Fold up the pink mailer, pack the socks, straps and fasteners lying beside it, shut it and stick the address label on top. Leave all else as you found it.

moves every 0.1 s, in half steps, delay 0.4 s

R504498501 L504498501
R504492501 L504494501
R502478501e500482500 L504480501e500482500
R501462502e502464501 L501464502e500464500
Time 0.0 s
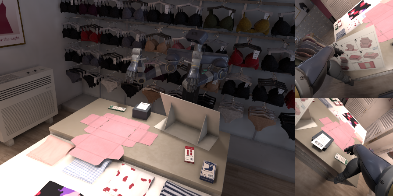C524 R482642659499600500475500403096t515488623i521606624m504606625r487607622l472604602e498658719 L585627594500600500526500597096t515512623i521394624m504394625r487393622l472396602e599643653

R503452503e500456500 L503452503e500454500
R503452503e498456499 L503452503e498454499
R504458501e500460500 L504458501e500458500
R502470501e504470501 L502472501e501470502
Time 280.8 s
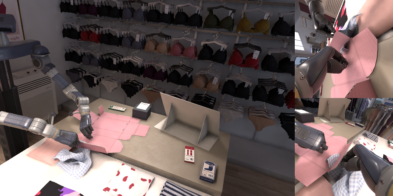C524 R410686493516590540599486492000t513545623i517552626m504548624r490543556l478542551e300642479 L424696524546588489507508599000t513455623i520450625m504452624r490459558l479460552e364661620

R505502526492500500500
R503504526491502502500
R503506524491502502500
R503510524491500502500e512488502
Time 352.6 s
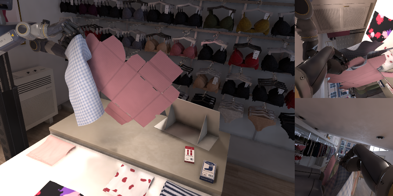C524 R429536494584552515554420474000t511545623i521541622m506557630r490543556l478542551e306570474 L419560512575558468536505593000t515461625i526450625m505448624r490457556l478458551e382585603

R501508519501500504500 L503494518
R500506513 L503498511
R498498506
hold
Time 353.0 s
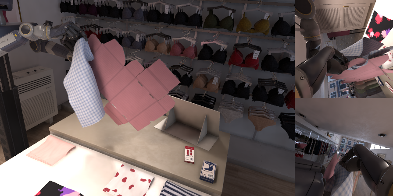C524 R430539497582554516557422473000t511545623i521541622m506557630r490543556l478542551e307570475 L420559515575558468536504593000t514461625i526450625m505447624r490457556l478458551e382585606

hold
hold
hold
L498498501
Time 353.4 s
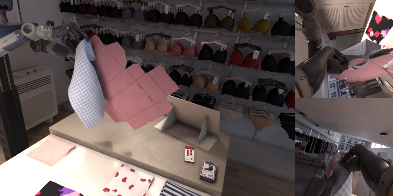C524 R430541499581556516558423473000t511545623i521541622m506557630r490543556l478542551e309570475 L421559518575558468536504593000t514461625i526451625m504447624r490457556l478458551e383585607

hold
hold
hold
hold
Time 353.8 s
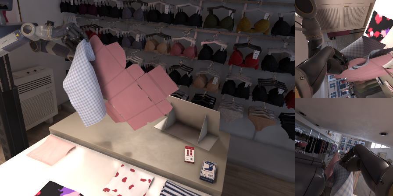C524 R430541499581556516558423473000t511545623i521541622m506557630r490543556l478542551e308570475 L421559517575558468536504593000t514461625i526451625m504447624r490457556l478458551e383585607

hold
L498500501
hold
hold
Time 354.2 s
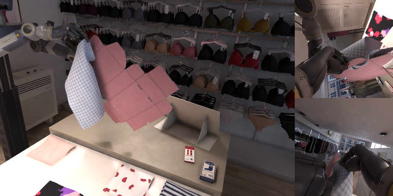C524 R430541499581556516558423473000t511545623i521541622m506557630r490543556l478542551e308570475 L421559517575558468536504593000t514461625i526451625m504447624r490457556l478458551e383585606

hold
hold
hold
hold
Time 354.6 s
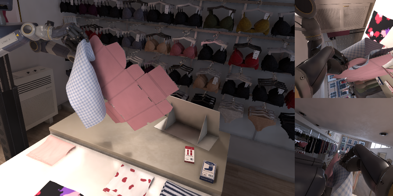C524 R430541499581556516558423473000t511545623i521541622m506557630r490543556l478542551e308570475 L421559517575558468536504593000t514461625i526451625m504447624r490457556l478458551e383585606

hold
hold
hold
hold
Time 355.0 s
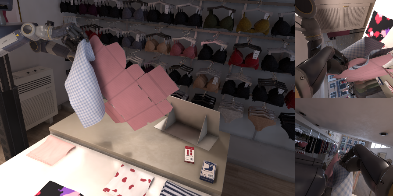C524 R430541499581556516558423473000t511545623i521541622m506557630r490543556l478542551e308570475 L421559517575558468536504593000t514461625i526451625m504447624r490457556l478458551e383585606

hold
hold
hold
hold
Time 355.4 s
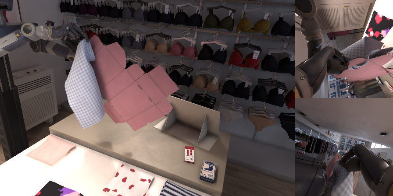C524 R430541499581556516558423473000t511545623i521541622m506557630r490543556l478542551e308570475 L421559517575558468536504593000t514461625i526451625m505447624r490457556l478458551e383585606

hold
hold
hold
hold
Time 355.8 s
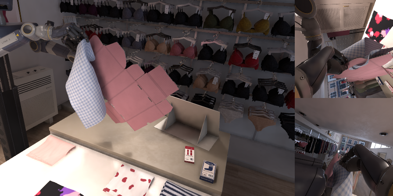C524 R430541499581556516558423473000t511545623i521541622m506557630r490543556l478542551e308570475 L421559517575558468536504593000t514461625i526451625m505447624r490457556l478458551e383585606

hold
hold
hold
hold
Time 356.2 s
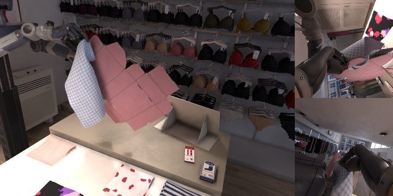C524 R430541499581556516558423473000t511545623i521541622m506557630r490543556l478542551e308570475 L421559517575558468536504593000t514461625i526451625m504447624r490457556l478458551e383585606

hold
hold
hold
hold
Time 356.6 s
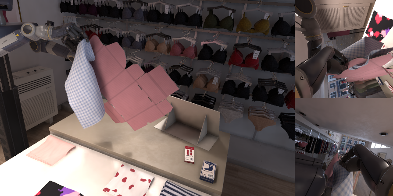C524 R430541499581556516558423473000t511545623i521541622m506557630r490543556l478542551e308570475 L421559517575558468536504593000t514461625i526451625m504447624r490457556l478458551e383585606

hold
hold
hold
hold
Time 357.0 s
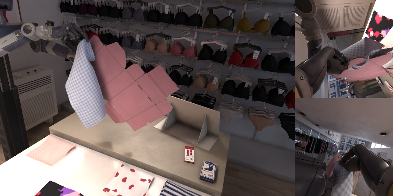C524 R430541499581556516558423473000t511545623i521541622m506557630r490543556l478542551e308570475 L421559517575558468536504593000t514461625i526451625m505447624r490457556l478458551e383585606

hold
hold
R491514489503500505500
R485528474505500510500
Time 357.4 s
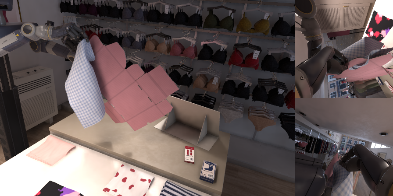C524 R430541499581556516558423473000t511545623i521541622m506557630r490543556l478542551e308570475 L421559517575558468536504593000t514461625i526451625m504447624r490457556l478458551e383585606

R479538466507500512500
R478542464506500514500
R480546469508500515500e481510486
R482550478508500515500
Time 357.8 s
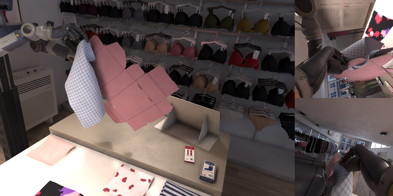C524 R430542498580557517559425472000t511545623i521541622m506557630r490543556l478542551e308570475 L421559517575558468536504593000t514461625i526451625m504447624r490457556l478458551e383585606

R484554483506500514500 Lt505469485i494512494m501512493
R487556488506498514500
R488548490506500514500
R491540495505500512500 Lt506469485i494510495m497513492
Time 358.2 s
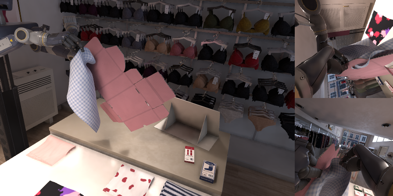C524 R426552490574564520567433468000t511544623i521541622m506557630r490543556l478542551e303573471 L421559517575558468536504593000t514461625i526451625m504447624r490457556l478458551e383585607

R494524500 L495496503
hold
hold
Lt509470486m496514492
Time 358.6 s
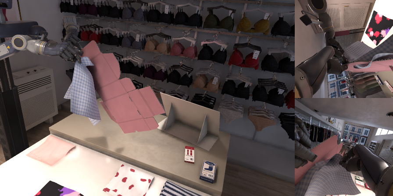C524 R423564487567571524574442465000t510544623i521541622m506557630r490543556l478542551e300577470 L421559517575558468536504593000t513461624i526452624m509446624r490457556l478458551e383585607

hold
hold
Lt509472488i498511496m501510495
Lt508477491i499509497m502506497
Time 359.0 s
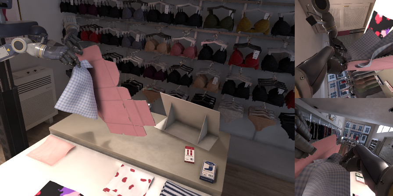C524 R422567486565572524575444465000t510544623i521541622m506557630r490543556l478542551e300579469 L421559517575558468536504593000t512460624i522451625m509447624r490457556l478458551e383585607

Lt506480493i499508497m502505498
L499496504t505483494i499507497m500505497
Lt504485495i499506498
Lt504487495i499505498m499505497
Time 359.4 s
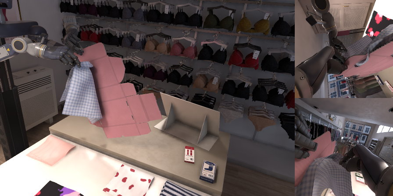C524 R423567486565572524575444465000t510544623i521541622m506557630r490543556l478542551e300579470 L421559517575558468536504593000t513461625i522449626m504448624r490457556l478458551e383585607

Lt503488496
Lt502489496m500504498
Lm500503498
Lt501490496
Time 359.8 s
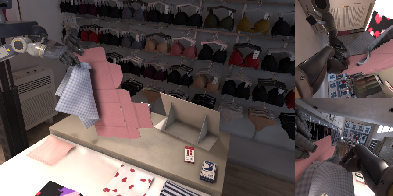C524 R423567486565572524575444465000t510544623i521541622m506557630r490543556l478542551e300579470 L421559517575558468536504593000t515461625i524448626m506447625r490457556l478458551e383585607

hold
Lt501490497
L498498501
hold
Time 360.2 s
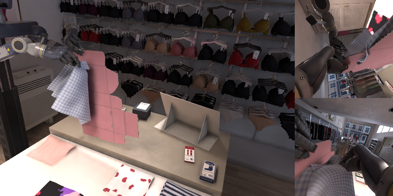C524 R423567486565572524575444465000t510544623i521541622m506557630r490543556l478542551e300579469 L421559517575558468536504593000t516461625i524448626m506447625r490457556l478458551e383585607

Lt500490497m500503499
hold
hold
hold
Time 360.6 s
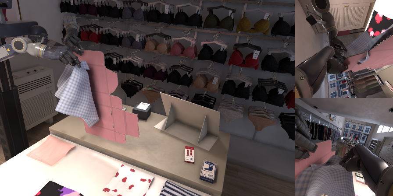C524 R423567486565572524575444465000t510544623i521541622m506557630r490543556l478542551e300579469 L421559517575558468536504593000t516461625i524448626m506446624r490457556l478458551e383585607

hold
hold
hold
hold
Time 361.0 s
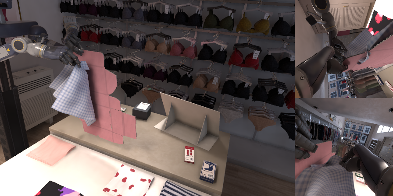C524 R423567486565572524575444465000t510544623i521541622m506557630r490543556l478542551e300579470 L421559517575558468536504593000t515461625i524448626m506446625r490457556l478458551e383585607

hold
hold
hold
hold
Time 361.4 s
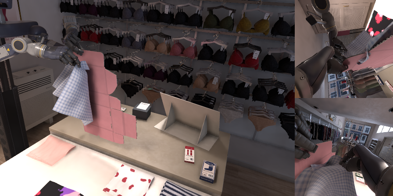C524 R423567486565572524575444465000t510544623i521541622m506557630r490543556l478542551e300579470 L421559517575558468536504593000t515461625i524448626m506446625r490457556l478458551e383585607

hold
Lt499491497
hold
hold
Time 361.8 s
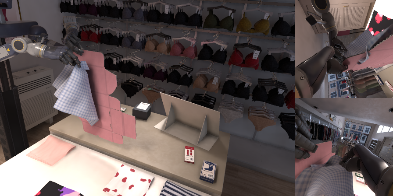C524 R423567486565572524575444465000t510544623i521541622m506557630r490543556l478542551e300579470 L421559517575558468536504593000t515461625i524448626m506446625r490457556l478458551e383585607

hold
hold
hold
hold
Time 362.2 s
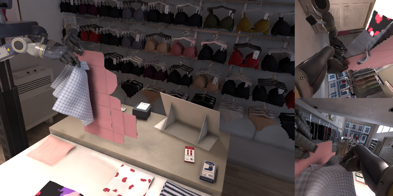C524 R423567486565572524575444465000t510544623i521541622m506557630r490543556l478542551e300579470 L421559517575558468536504593000t515461625i524448626m506446625r490457556l478458551e383585607

hold
hold
hold
hold
